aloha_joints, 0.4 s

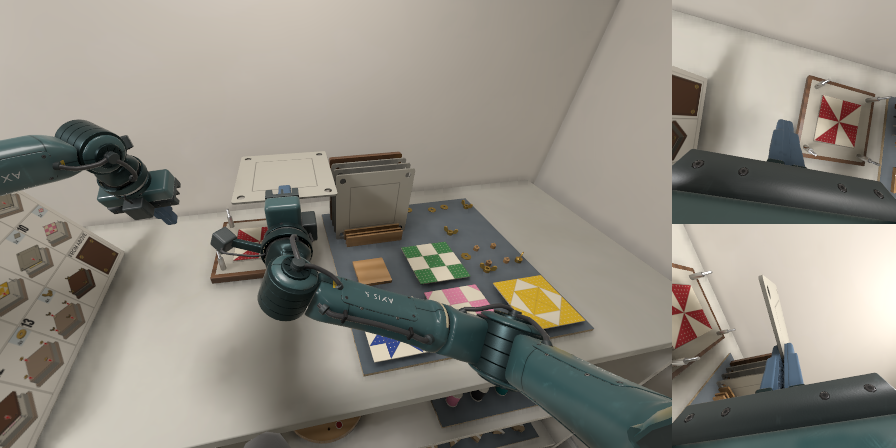R joints 46 13 -65 108 -36 -81 -22, 561 -18 219, 100 -5 0, 0 0 100, 4. L joints 99 36 -105 74 -91 59 38, 650 214 139, 42 -10 -90, -5 -99 9, 0. Torso joints 333. Base. Head -12 38. Camera 114 -17 494, 77 -16 -61, -20 -98 0
[1.724, 0.626, -1.839, 1.283, -1.594, 1.029, 0.660, 0.00, 0.797, 0.227, -1.127, 1.885, -0.631, -1.408, -0.387, 0.03, 0.333, 0.000, 0.000, 0.000, -0.201, 0.660]

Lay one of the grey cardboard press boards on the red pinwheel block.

[1.724, 0.626, -1.839, 1.284, -1.594, 1.028, 0.660, 0.00, 0.791, 0.211, -1.138, 1.854, -0.652, -1.395, -0.368, 0.00, 0.333, 0.000, 0.000, 0.000, -0.200, 0.659]
